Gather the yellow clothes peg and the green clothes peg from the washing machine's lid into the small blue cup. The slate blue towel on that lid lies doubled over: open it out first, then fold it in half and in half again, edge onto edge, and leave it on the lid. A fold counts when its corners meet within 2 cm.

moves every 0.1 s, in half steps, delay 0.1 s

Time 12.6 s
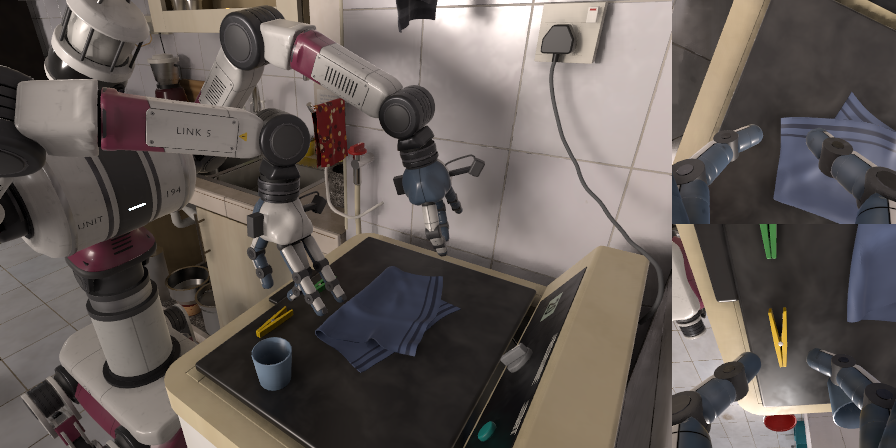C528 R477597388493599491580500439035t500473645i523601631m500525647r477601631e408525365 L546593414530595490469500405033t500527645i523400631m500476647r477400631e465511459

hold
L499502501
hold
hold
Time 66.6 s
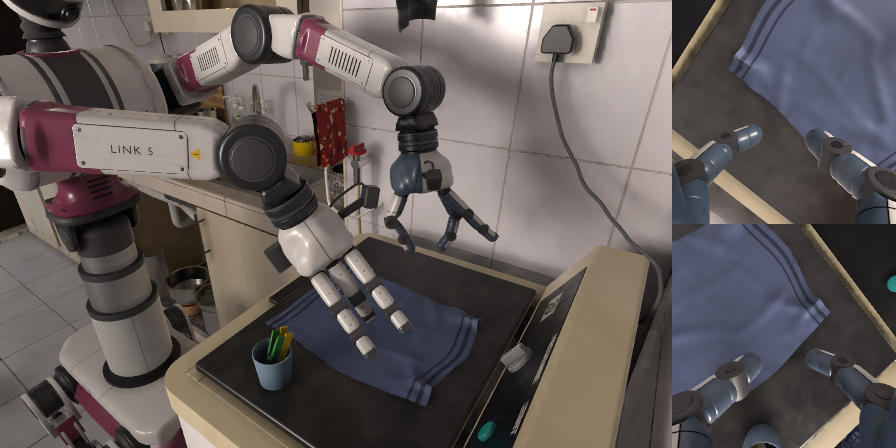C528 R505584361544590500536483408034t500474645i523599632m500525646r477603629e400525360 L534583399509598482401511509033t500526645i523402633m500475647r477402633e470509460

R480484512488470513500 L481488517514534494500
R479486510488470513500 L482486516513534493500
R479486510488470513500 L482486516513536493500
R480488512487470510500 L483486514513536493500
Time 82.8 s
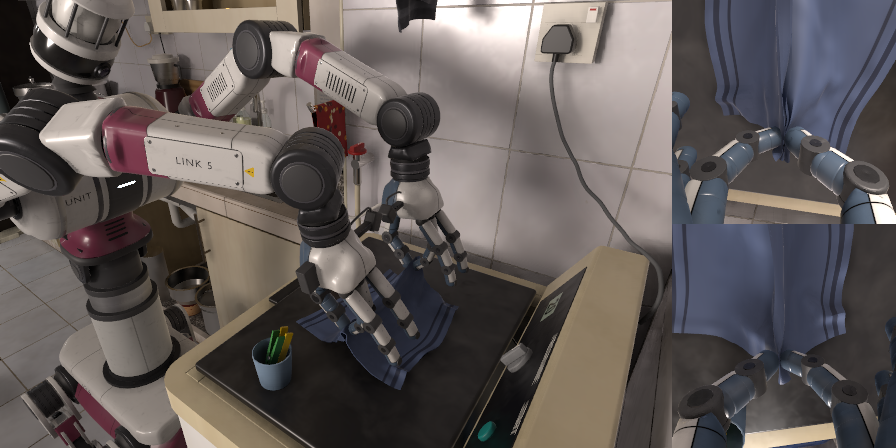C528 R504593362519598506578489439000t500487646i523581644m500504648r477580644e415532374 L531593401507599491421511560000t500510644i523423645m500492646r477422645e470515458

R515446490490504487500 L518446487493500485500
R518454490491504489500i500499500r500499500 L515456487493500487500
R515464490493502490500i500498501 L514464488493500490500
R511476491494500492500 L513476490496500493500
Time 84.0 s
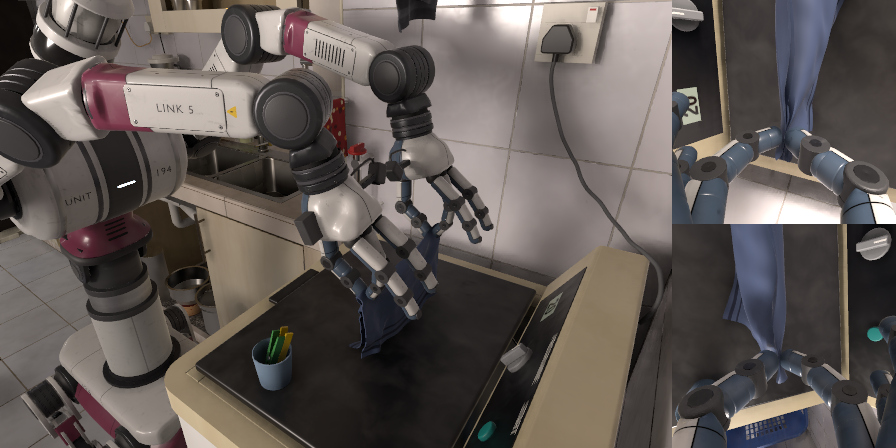C528 R509577359532595497574473439000t500487646i523578645m500504648r477577645e413525376 L537577397522596483423527558000t500509644i523423645m500492646r477422645e466509459

R500502500 L500504500
hold
hold
hold
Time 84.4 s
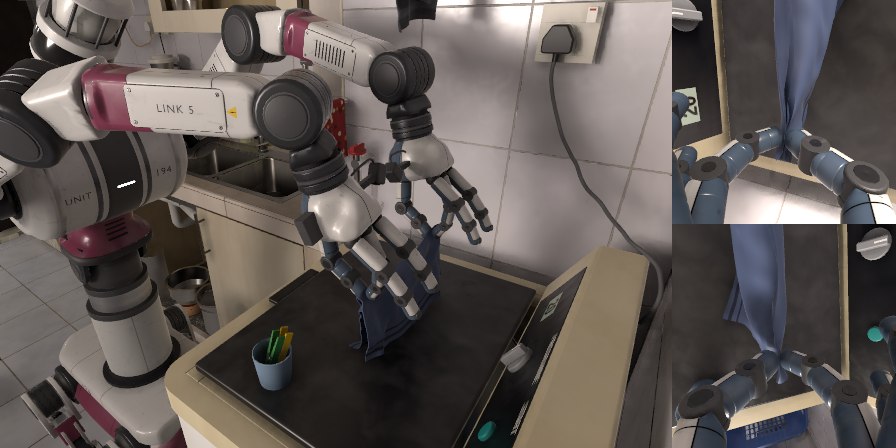C528 R509577359532595497574473439000t500487646i523578645m500504648r477577645e413525376 L537578397521596483423527558000t500509644i523423645m500492646r477422645e466510459

hold
hold
hold
hold
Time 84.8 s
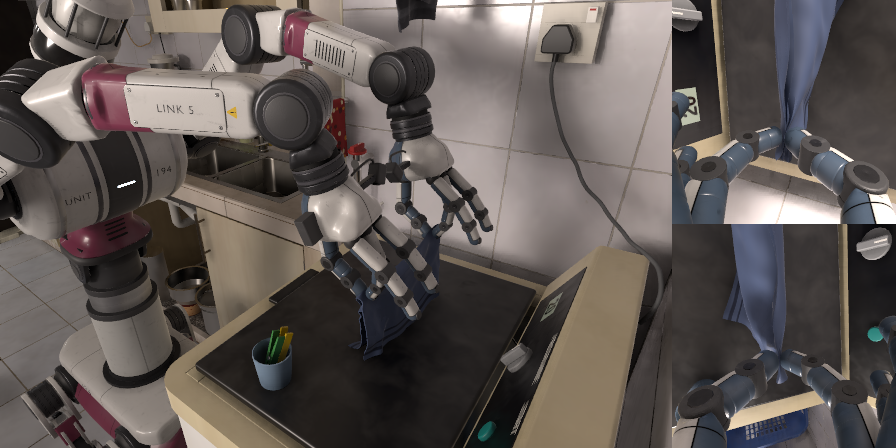C528 R509577359532595497574473439000t500487646i523578645m500504648r477577645e413525376 L537578397521596483423527558000t500509644i523423645m500492646r477422645e466510459

hold
hold
hold
R500494500499500499500 L500498500
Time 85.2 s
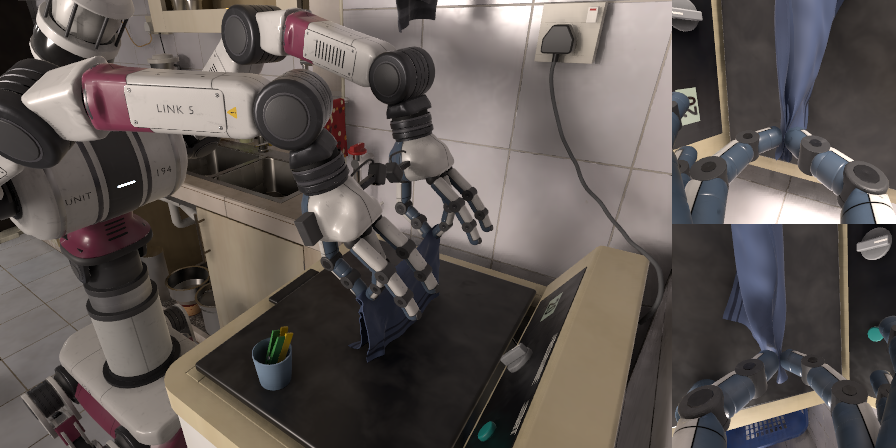C528 R509577359532595497574473439000t500487646i523578645m500504648r477577645e413525376 L537578397521596483423527558000t500509644i523423645m500492646r477422645e466510459

R499488501497502497500
R499478501497502497500 L497496500
R497472503496502496500 L496494501
R499470504497502494500 L497494500
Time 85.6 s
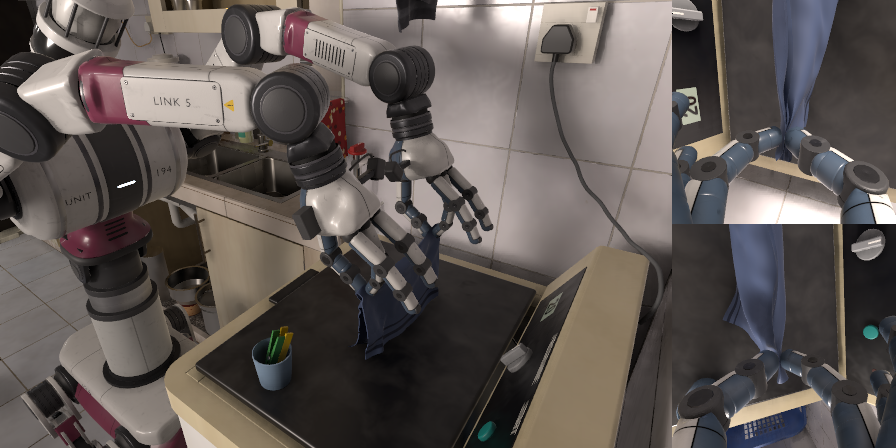C528 R509574359533594495573471439000t500487646i523578645m500504648r477577645e411521377 L537577397521596483423527558000t500509644i523423645m500492646r477422645e465509459

R499468504496502493500 L497494500
R499470504 L497494500499500499500
R499474501496500496500
R499482501 L500496500
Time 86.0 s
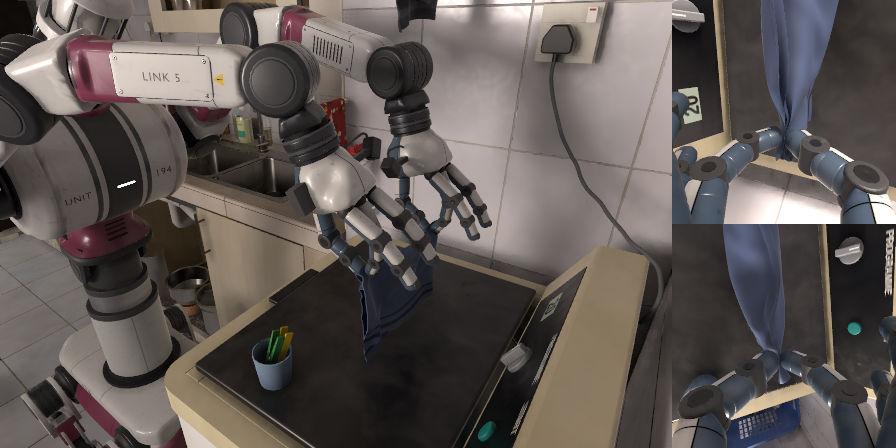C528 R509568360537593492571467439000t500487646i523578645m500504648r477577645e409518378 L536576397522596483423528558000t500509644i523423645m500492646r477422645e465508460

R500488500
R501494501501502499500
L500500500
hold
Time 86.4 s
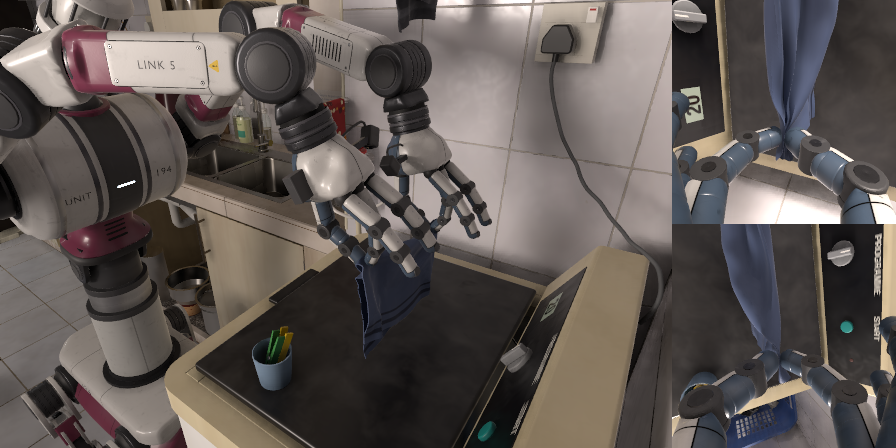C528 R509566360538592491571465439000t500487646i523578645m500504648r477577645e408516379 L536575397522596483423528558000t500509644i523423645m500492646r477422645e465508460

hold
hold
hold
hold
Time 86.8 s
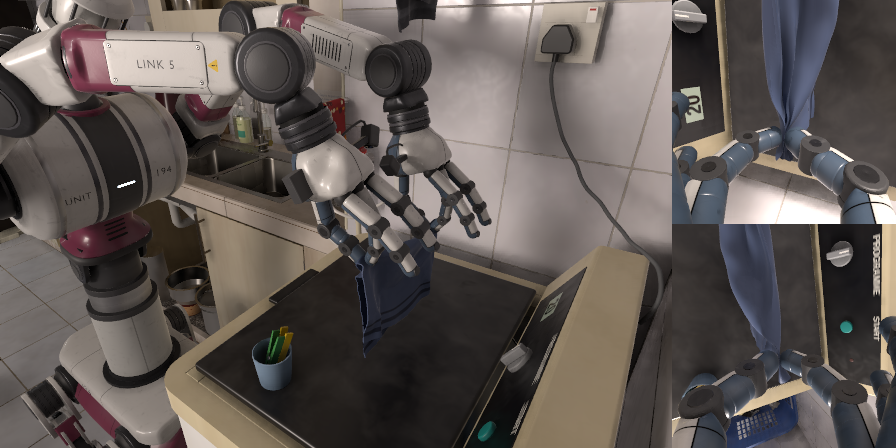C528 R509566360538592491570465438000t500487646i523578645m500504648r477577645e408516378 L536575397522596483423528558000t500509644i523423645m500492646r477422645e465508460

hold
hold
hold
R496506501 L496508501
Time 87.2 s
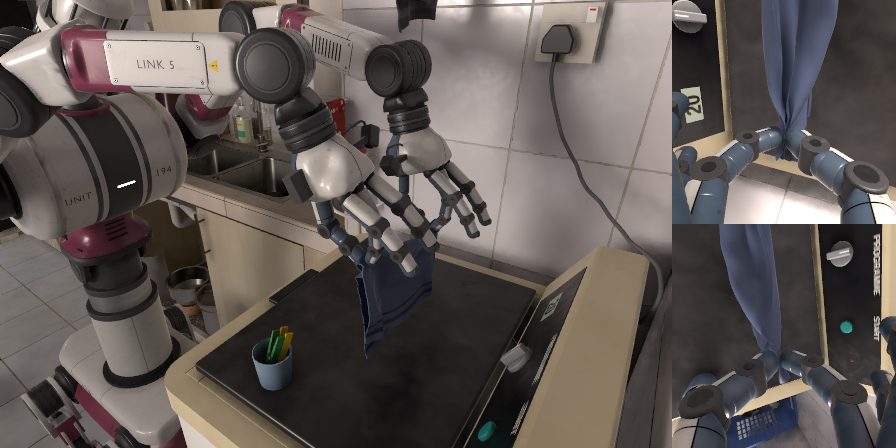C528 R509566360538592491570465438000t500487646i523578645m500504648r477577645e408516378 L536575397522596483423528558000t500509644i523423645m500492646r477422645e465508460

R492512506 L492514506
R486518509e487486490 L487520510
R483522512500498503500 L485526513
R479526516 L479534516
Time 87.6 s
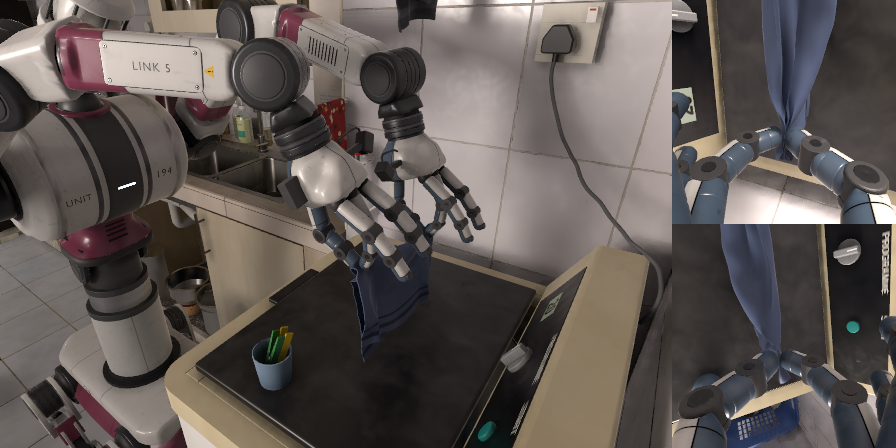C528 R507569362538592491571465438000t500487646i523578645m500504648r477577645e406514378 L534579399522596483423528558000t500509644i523423645m500492646r477422645e464507461

R476526519501500501500 L475530517
R469530523501500501500 L469530523
R469532520503500503500 L471532522
R472532518 L472532520
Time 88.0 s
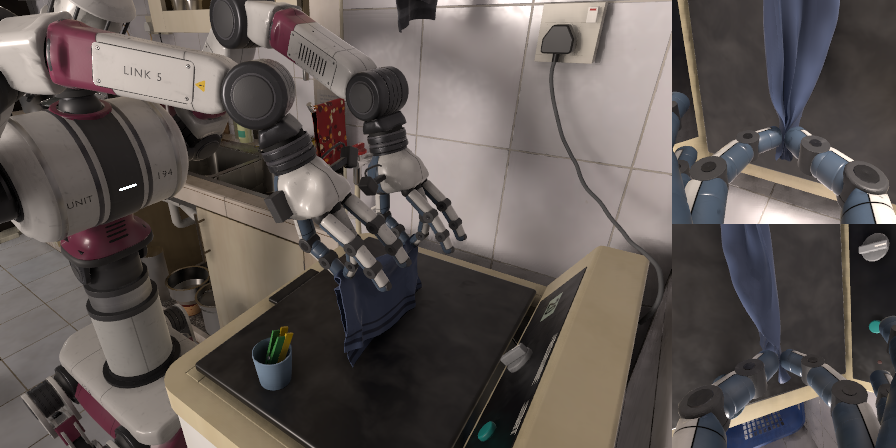C528 R501575366537593492571466439000t500487646i523578645m500504648r477577645e402510377 L529585403522596483424528558000t500509644i523423645m500492646r477422645e461503463

R472526520503500503500 L472526520
R475520520 L473518519
R479518516501498501500 L479516516
R486514509 L485514510
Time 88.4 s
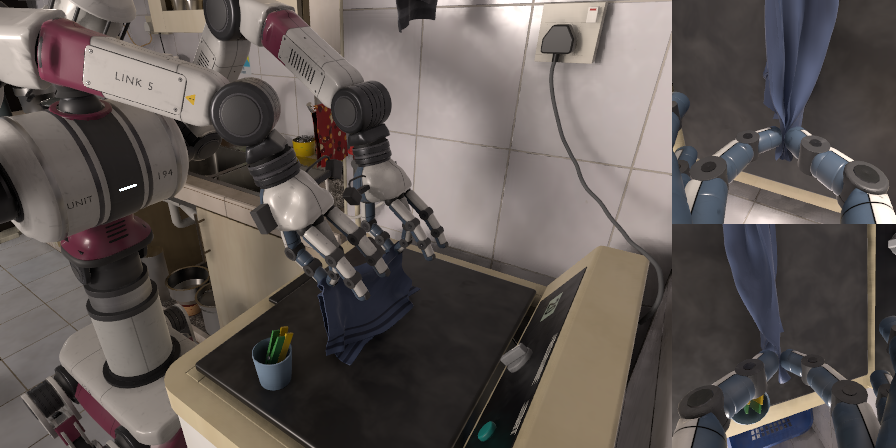C528 R496580370536593493572468438000t500487646i523578645m500504648r477577645e399506378 L523590407522596482424528558000t500509644i523423645m500492646r477422645e458500465

R492508506501500501500 L492510506
L494502503
R499502501
L500500500
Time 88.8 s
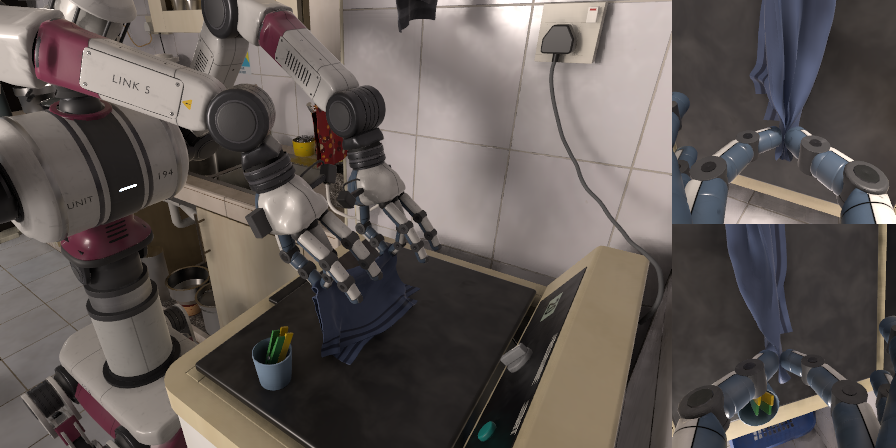C528 R494581371535593494572469438000t500487646i523578645m500504648r477577645e398505378 L521592408522596483423528558000t500509644i523423645m500492646r477422645e457499466

hold
hold
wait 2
R500498500
hold
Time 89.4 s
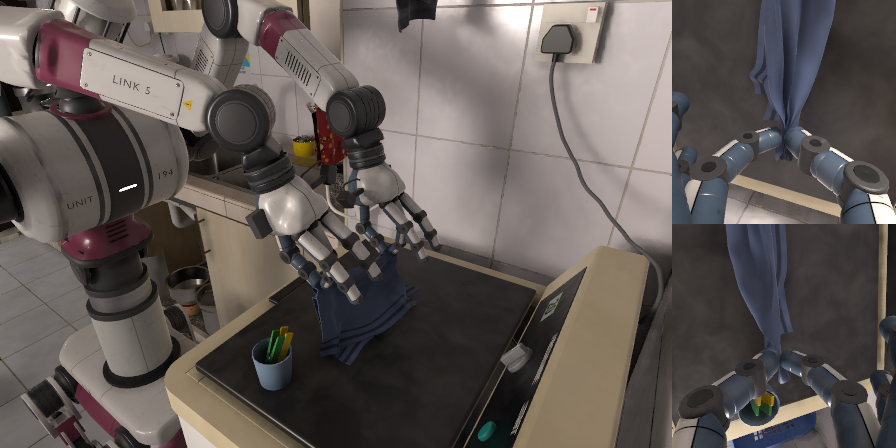C528 R494582371535594494572469438000t500487646i523578645m500504648r477577645e398505378 L521592408522596483423528558000t500509644i523423645m500492646r477422645e457499466

hold
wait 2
R503500497 L504494499
R508498494 L508490494
R513498490500500503500 L515486490
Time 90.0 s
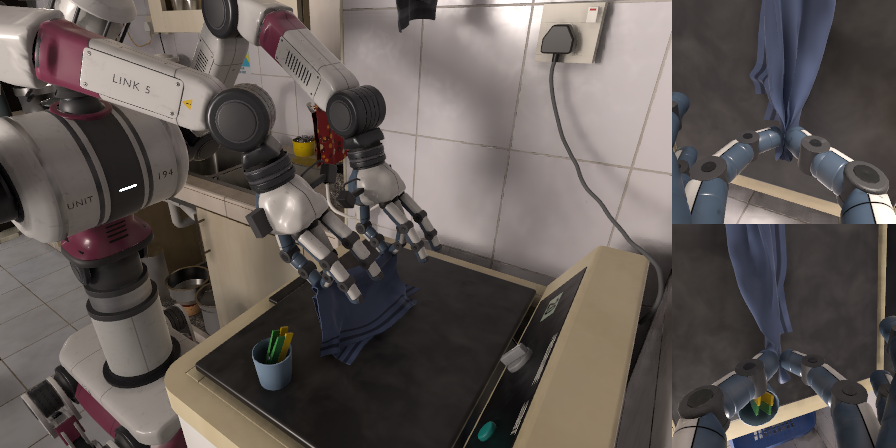C528 R494581371535594494572469438000t500487646i523578645m500504648r477577645e398505378 L522591408522596483423528558000t500509644i523423645m500492646r477422645e457499466

R515498487 L518484487
R521500484501500501500 L522480485
R524500481 L525476483
R525502480501498501500 L527478481
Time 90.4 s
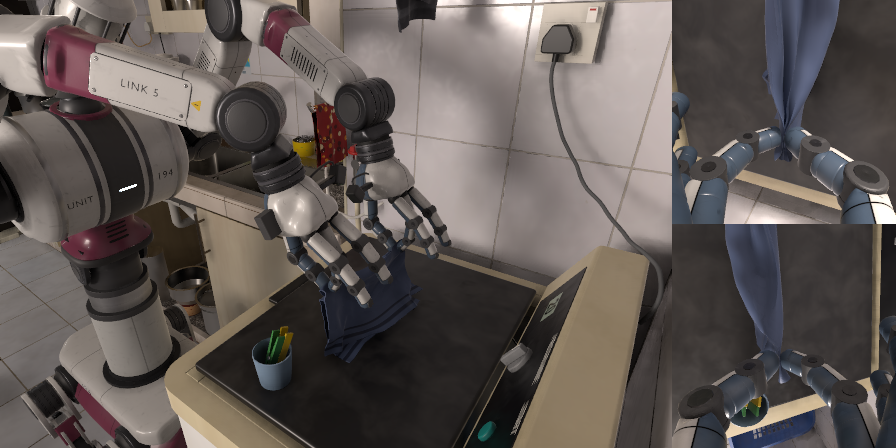C528 R498581368534594495573471438000t500487646i523578645m500504648r477577645e401508377 L525588405522596483423528558000t500509644i523423645m500492646r477422645e459501465

R525504480 L525482483
R522504483 L524484484
R520504485500500500500 L518488487
R514504488 L514492491
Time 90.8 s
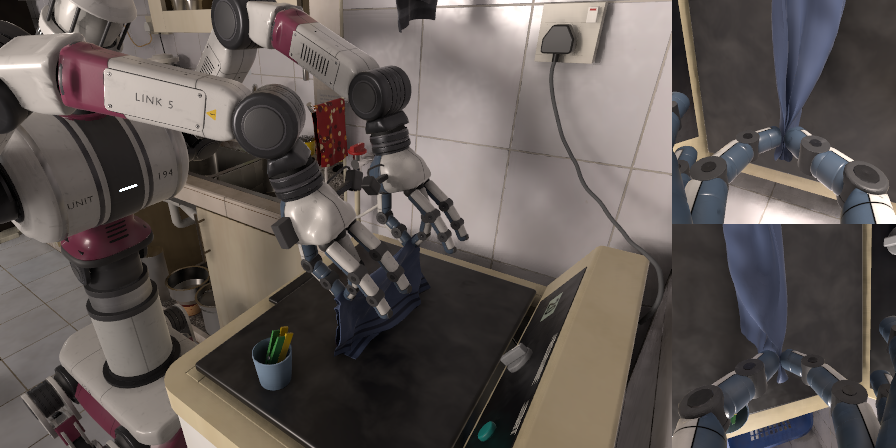C528 R503582364533594496573472438000t500487646i523578645m500504648r477577645e405515375 L531584401522596483423528558000t500509644i523423645m500492646r477422645e462504463

R510504493 L508496494
R506500497500500500500 L506498497
hold
hold
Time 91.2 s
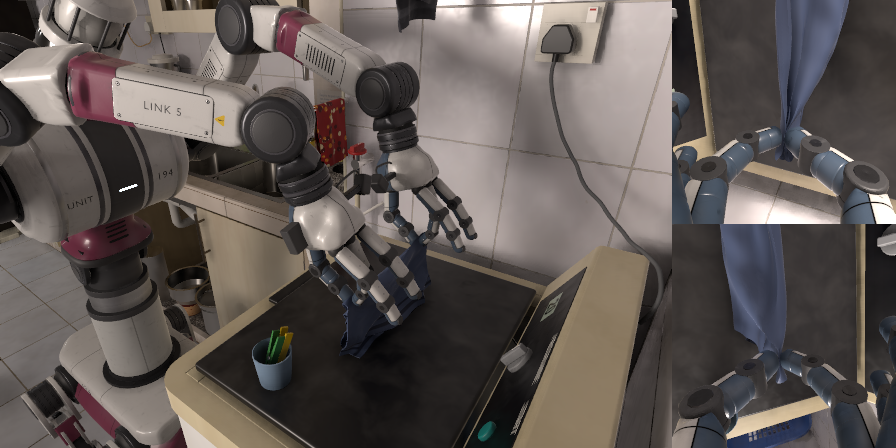C528 R505582362532594496574472438000t500487646i523578645m500504648r477577645e408518375 L533583400522596483423528558000t500509644i523423645m500492646r477422645e463506462

hold
hold
hold
hold
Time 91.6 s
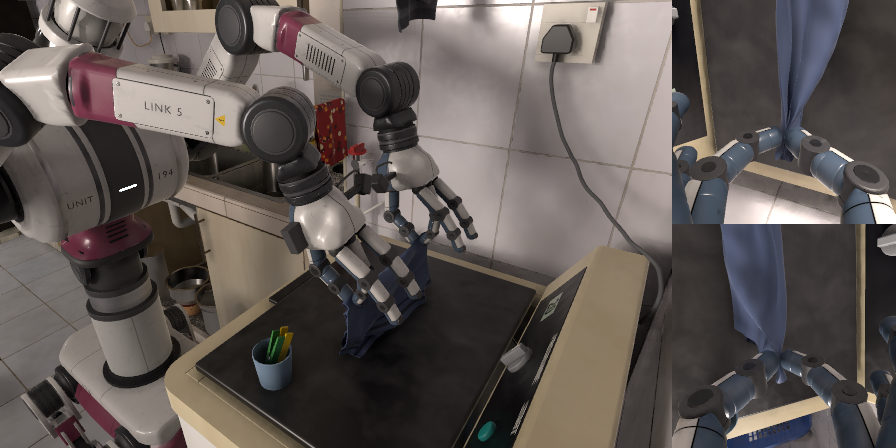C528 R505582362533594496574472438000t500487646i523578645m500504648r477577645e408518375 L533583400522596483423528558000t500509644i523423645m500492646r477422645e463506462

hold
R499488501 L499494501
R499476504 L497488503501500501500
R497460509 L496484507503500503500
R495452514501500501500 L493482510504500504500
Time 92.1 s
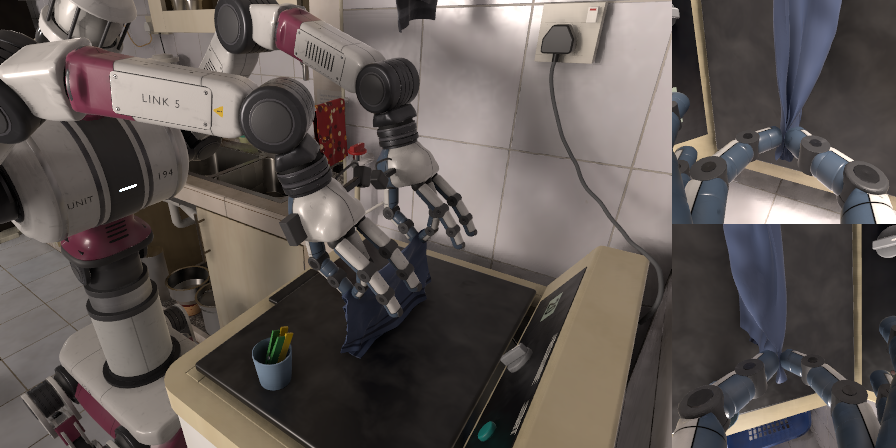C528 R505579363533594496574472438000t500487646i523578645m500504648r477577645e407517375 L532581401521596483423527558000t500509644i523423645m500492646r477422645e463505462

R482450524503500506500 L482480522507500507500
R470454535506498508500 L470480532510500513500
R457466542509498511500 L457484539512500514500
R449482545510498515500t500520490m500471482e474472498 L451490542513500515500
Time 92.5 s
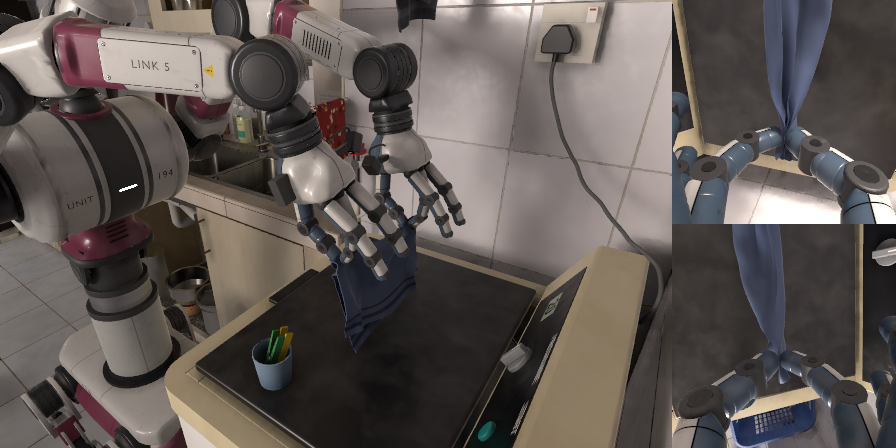C528 R499568370528596500575478438000t500487646i523578645m500504648r477577645e403511378 L526577407514598490422517560000t500509644i523423645m500492646r477422645e460502465

R446492545510496515500t500523488m500467478 L447494543513498515500
R446494545512496514500t500526486m500463474 L446498545514498517500
R443498545512498514500t500529483m500460469 L443500545514500517500
R444500544510498515500t500532481m500457465 L444500544513500515500
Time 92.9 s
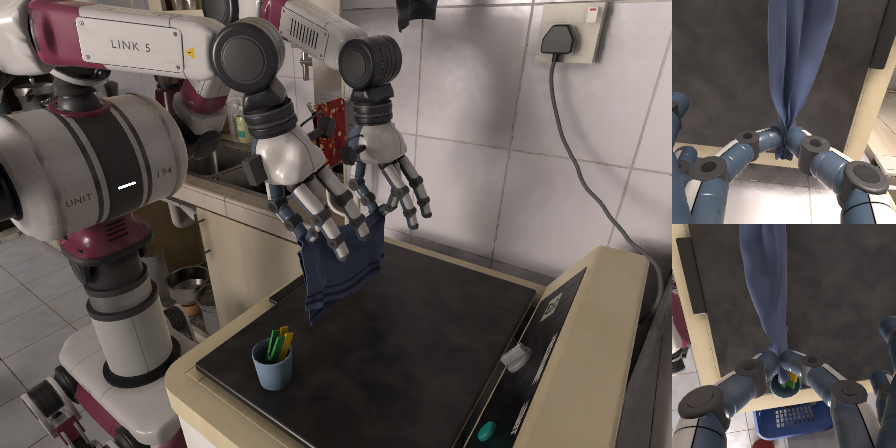C528 R488567379519598507578489438000t500487646i523578645m500504648r477577645e399506378 L516576416505600499420505560000t500510644i523423645m500492646r477422645e457498467

R443500542509496514500t500534478m500454460 L446500542512500517500
R447500541509496511500 L448500539512500517500
R454502533509498511500 L455502532510500513500
R464504526507498510500m500454461 L464502526509500511500
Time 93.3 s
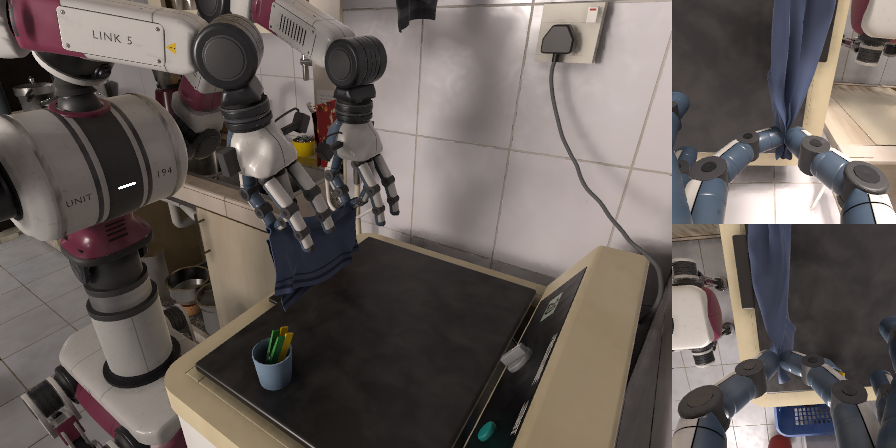C528 R477567388511599513580500440000t500487646i523578645m500504647r477577645e393500378 L505576424494600507420491560000t500510644i523423645m500492646r477422645e453494471

R473502519t500532480i500499500m500456464 L473502519506500508500
R483500514503500503500t500527485i500497501m500463473r500497501 L483500514503500506500
R492500506503500503500t500522489i500495502m500470481r500495502 L490500507503500503500
R497500500t500519491i500498501m500474485r500497501
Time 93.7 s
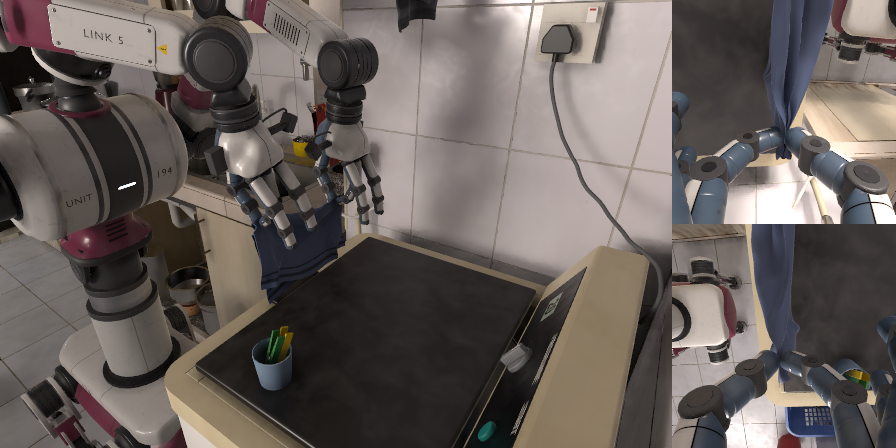C528 R472567392507598516580504440000t500487646i523576645m500504647r477576645e389498378 L500576428489599510421485560000t500510644i523423645m500492646r477422645e451492473

Ri500501500r500501500 L501502499
hold
Ri500502499r500503499
hold
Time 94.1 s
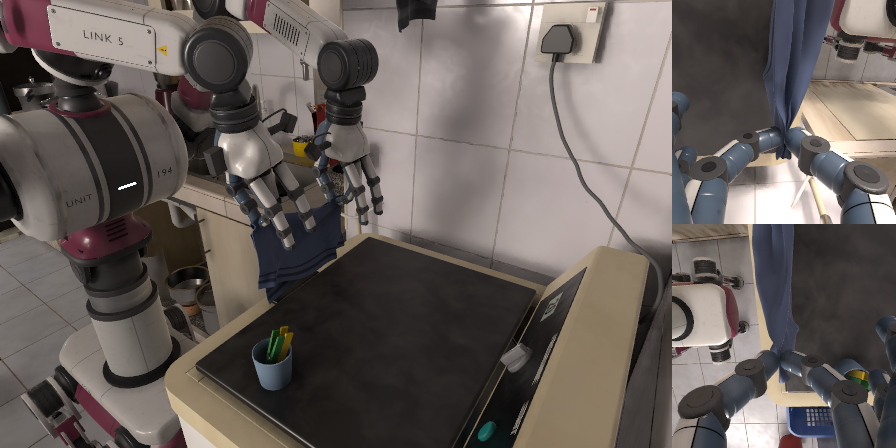C528 R472567392506598517580505440000t500487646i523576646m500504648r477576646e389498378 L499576428489599511421485559000t500510644i523423645m500492646r477422645e451492473

Ri500501499
hold
Ri500501500
hold
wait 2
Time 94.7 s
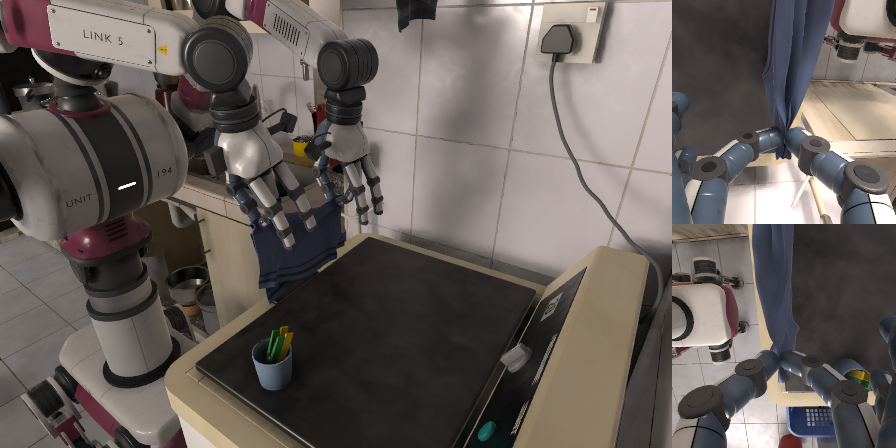C528 R472568392506598517580505440000t500487646i523578645m500504648r477577645e390498378 L500577428489599511421485559000t500510644i523423645m500492646r477422645e451492473

hold
hold
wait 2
R506508497 L504502499
R510516493 L508506494499500499500
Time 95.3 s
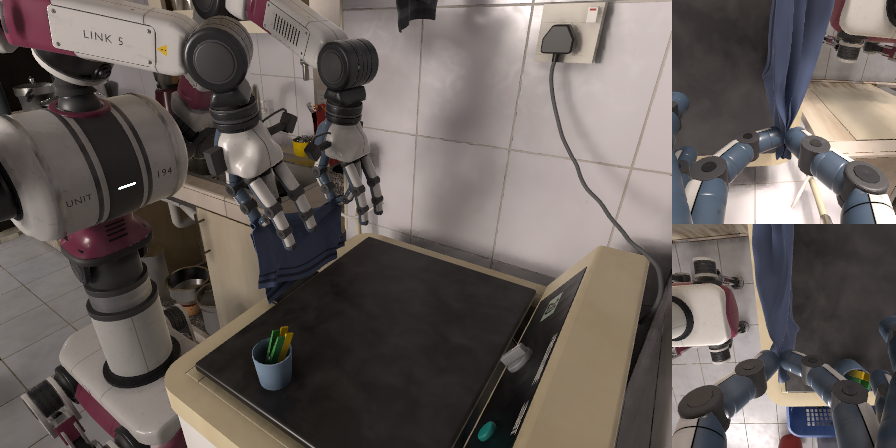C528 R472568392506598517580505440000t500487646i523577645m500504648r477577645e390498378 L500577428489599511421485559000t500510644i523423645m500492646r477422645e451492472

R514524488 L515512490
R517530486499500499500 L520514485497500497500
R522538483 L524518484497500497500
R527542481 L527522481497500497500
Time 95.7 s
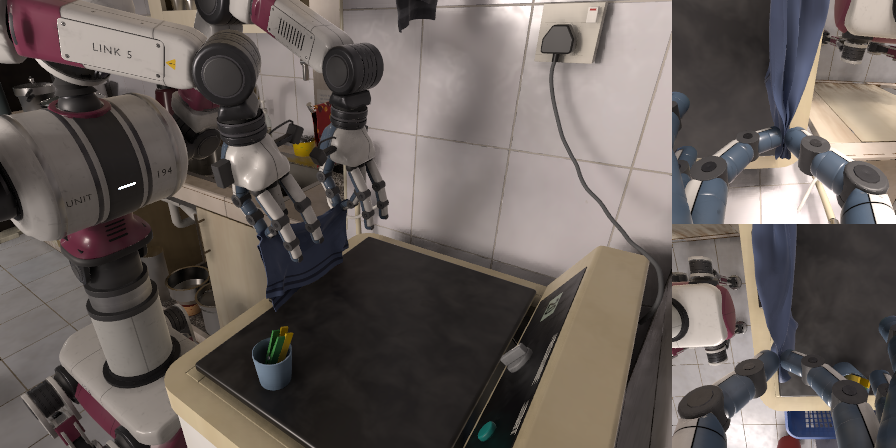C528 R474572389507598517580505440000t500487646i523577645m500504648r477577645e392501377 L502579426490599510421486560000t500510644i523423645m500492646r477422645e453494471

R528544480499500499500e527530487 L528526480496500496500
R528544477 L528526480497500494500
R528542477499502496500 L528528480497500494500
R529542478 L529530478496500496500
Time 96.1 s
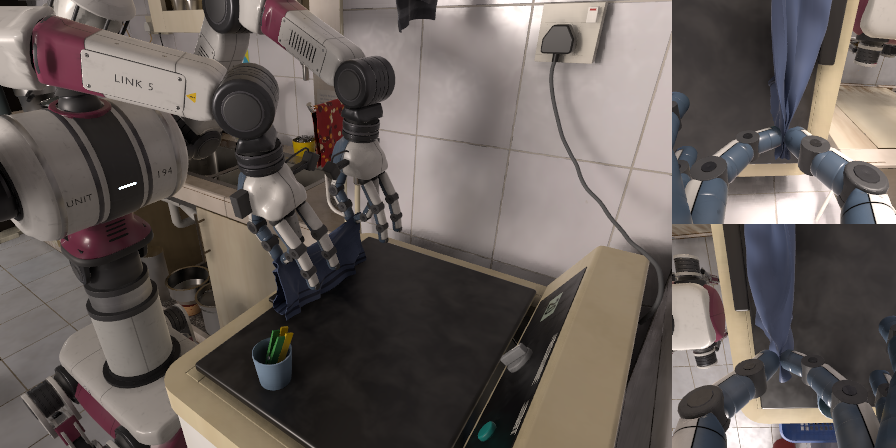C528 R480581385507598516580504440000t500487646i523577645m500504648r477577645e398507374 L508584422493599508421490560000t500510644i523423645m500492646r477422645e457498468

R529542478 L531536480
R531542477499500499500 L531536480496500496500
R531542477497500497500 L531538477496500496500
R529540478 L531536477496500496500
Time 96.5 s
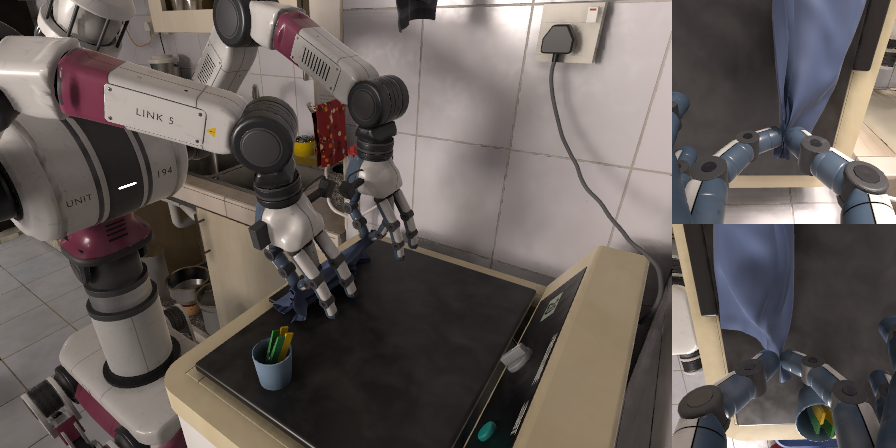C528 R486590380509598515580502440000t500487646i523577645m500504648r477577645e404514373 L515591417495600505420493560000t500510644i523423645m500492646r477422645e462503464

R531540477 L532536478496500496500
R532538475499500499500 L533536477496500496500
R532534475 L532534475496500496500
R532532475 L531530477496500496500
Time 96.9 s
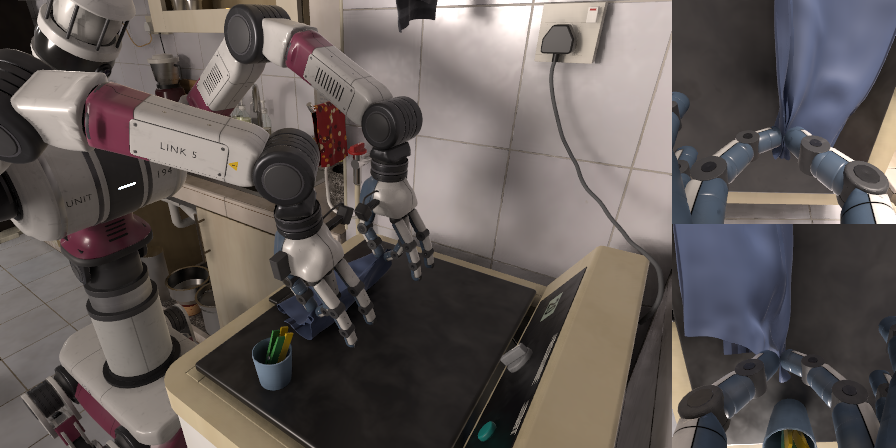C528 R493598375509599514580501440000t500487646i523577645m500504648r477577645e410523372 L521598412497600502420496560000t500510644i523423645m500492646r477422645e468510460

R528528480 L528526480
R524522484 L524522484497500497500
R517514488 L517514488
R511508491 L510508493
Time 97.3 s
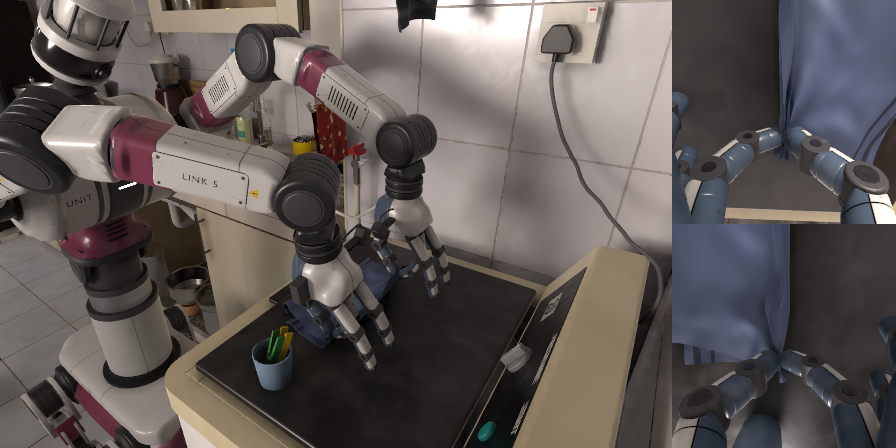C528 R499605370510599514580501440000t500487646i523577645m500504648r477577645e416535373 L528605408499600500420500560000t500510644i523423645m500492646r477422645e472519457

R506504494499500499500
L501502499
hold
hold
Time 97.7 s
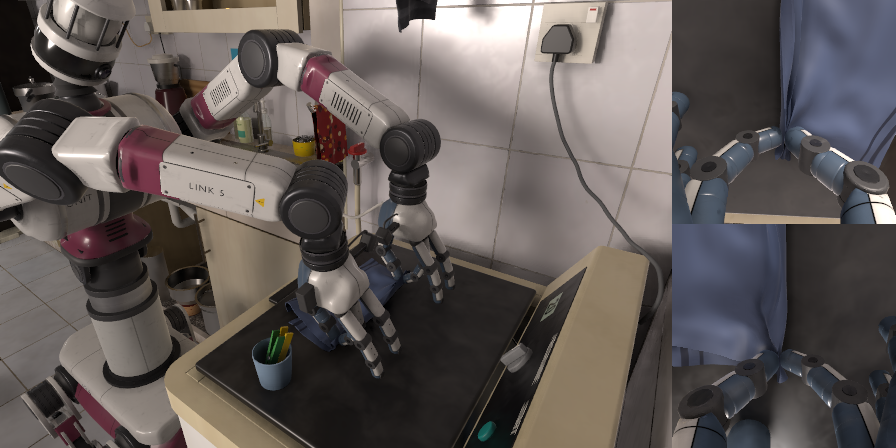C528 R500606369510599513580500440000t500487646i523577645m500504648r477577645e417536373 L529605407500600500420500560000t500510644i523423645m500492646r477422645e472519456

hold
hold
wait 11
R494492506 L493492504
R486482512 L486486509501500501500
